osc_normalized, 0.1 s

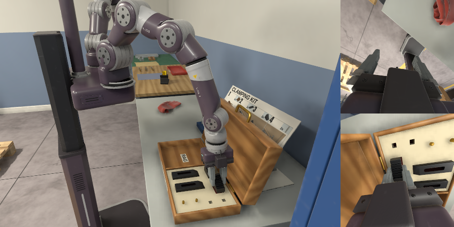R 285 -537 63, 6 -8 -99, -96 28 -8, 28. L 244 411 254, 0 1 -100, 18 -98 -1, 94. Base. Camera -110 -999 572, 39 83 -40, 90 -44 -1

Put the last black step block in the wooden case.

[-0.004, 0.009, -0.001, 0.003, 0.004, -0.001, 0.63, 0.000, 0.000, 0.000, 0.000, 0.000, 0.000, -1.00, 0.000, 0.000, 0.000]
